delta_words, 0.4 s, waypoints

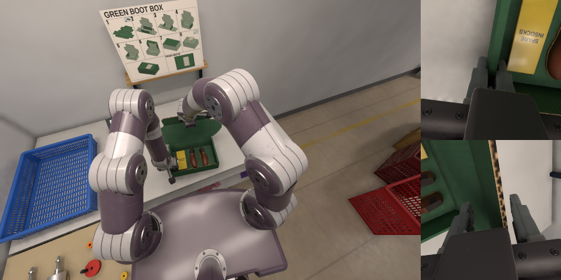R -106 594 498, -10 87 48, -19 -49 85, 52. L -210 775 324, -5 97 24, 98 0 21, 13. Base. Head -11 57. Camera 835, 0 84 54, 100 0 0

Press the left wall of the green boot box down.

R left 5 up 4 away 15 tipnear 13 tipright 3 open 42 L right 0 tipaway 0 close 13 B500500500 E497498
